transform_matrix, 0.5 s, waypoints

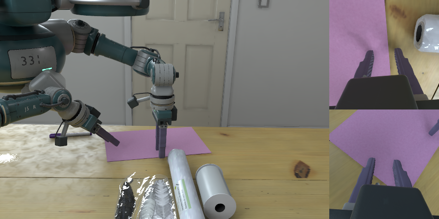R 240 156 39, 0 71 -71, 100 0 0, 30. L 363 241 22, -5 3 -100, 83 -55 -6, 35. Camera 960 -378 452, -65 69 -33, 72 69 2
right matrix: -0.002 1.000 0.001 0.240 0.708 0.001 0.706 0.156 0.706 0.003 -0.708 0.039; gripper: 0.030
left matrix: 0.554 0.831 -0.049 0.363 0.833 -0.553 0.030 0.241 -0.002 -0.057 -0.998 0.022; gripper: 0.035

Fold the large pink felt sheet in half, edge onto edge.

left matrix: 0.554 0.831 -0.044 0.364 0.832 -0.553 0.028 0.241 -0.001 -0.053 -0.999 0.011; gripper: 0.016
